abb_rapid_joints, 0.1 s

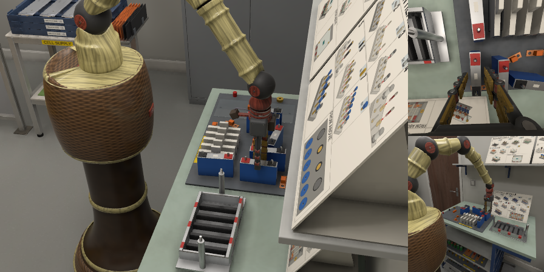R joints 25 39 30 72 0 39 -21, 632 -277 101, 0 0 -100, 8 100 0, 42. Torso joints 407. Base. Camera 707 -1544 1136, -16 79 -59, 99 16 -4
MoveAbsJ [24.8,38.7,29.7,72.3,0.1,39.2,-20.6], vmax, fine, tool0;
g_MoveTo 41.5;
Set_torso [407.3];
Set_base [0.0,0.0,0.0];

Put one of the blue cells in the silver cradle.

MoveAbsJ [24.8,39.0,30.0,72.3,0.1,38.3,-20.6], vmax, fine, tool0;
Set_base [0.0,-0.1,0.0];
